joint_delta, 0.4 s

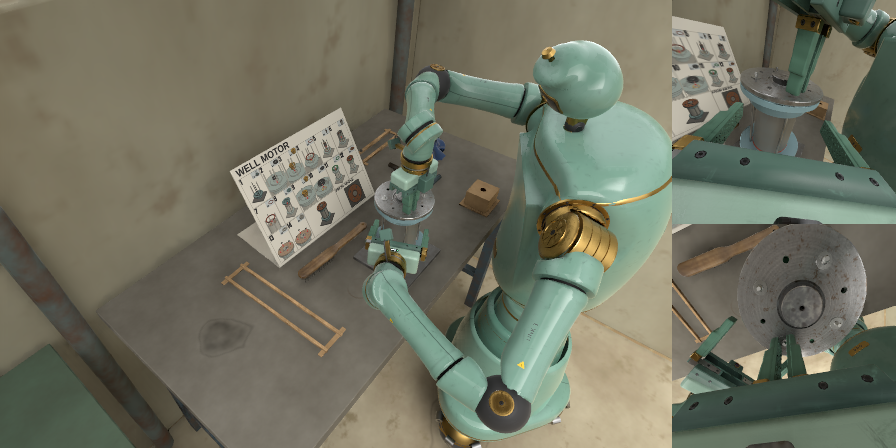R joints 109 0 -83 94 -120 118 89, 395 73 236, 0 0 -100, -56 -83 0, 9. L joints 36 58 -36 117 153 -61 122, 407 120 199, -3 -99 -14, -100 3 0, 108. Torso joints 277. Base. Camera 374 871 952, 18 -69 -70, -97 -24 -1

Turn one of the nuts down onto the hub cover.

R491498509502480517625491 L500500500500499501500500 B500500500
